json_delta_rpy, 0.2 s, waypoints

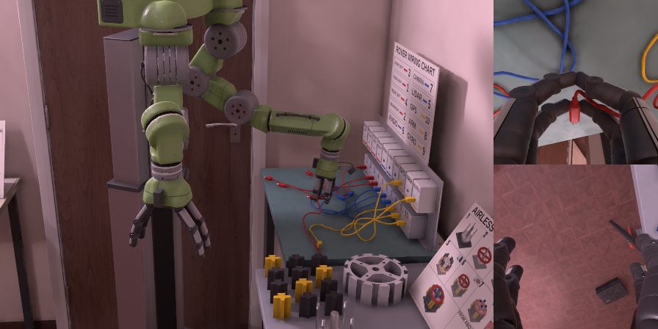R 297 -618 297, 0 0 -100, 100 7 0, 126, tips 18 -74 147, 18 74 147, -18 74 147, -18 -74 147. L 413 228 58, -11 1 -99, 4 -100 -1, 0, tips 18 4 145, 18 -5 145, -18 -12 146, -18 10 146. Base. Camera 847 -1629 918, -33 87 -37, 93 36 1

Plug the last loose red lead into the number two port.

{"right": {"position": {"x": 0.4, "y": 0.1, "z": -0.1}}, "left": {"position": {"x": -1.8, "y": 0.9, "z": 0.0}, "rotation": {"roll": -0.5, "pitch": 0.7, "yaw": -1.4}, "thumb": {"thumb_x": 0.1, "thumb_y": -25.4, "thumb_z": -17.6}, "index": {"index_x": 0.0, "index_y": 36.3, "index_z": -28.2}, "middle": {"middle_x": 0.0, "middle_y": 41.0, "middle_z": -28.6}, "ring": {"ring_x": 0.0, "ring_y": -40.7, "ring_z": -29.1}}}
